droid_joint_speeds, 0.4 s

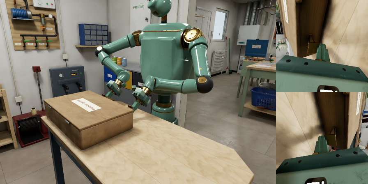R joints 76 31 -122 117 33 -97 56, 448 -129 45, 76 0 -64, 64 0 76, 0. L joints 40 37 -80 117 20 -95 22, 448 129 47, 76 0 -65, -65 0 -76, 0. Torso joints 389. Base. Camera 1044 805 438, -66 -69 -30, -73 69 1

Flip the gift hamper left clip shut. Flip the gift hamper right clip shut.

[0.09, 0.03, 0.03, 0.09, 0.11, -0.04, -0.02, 1.00, 0.02, 0.01, 0.07, 0.10, 0.12, -0.11, -0.03, 1.00, 0.000, 0.000, 0.000, 0.000]
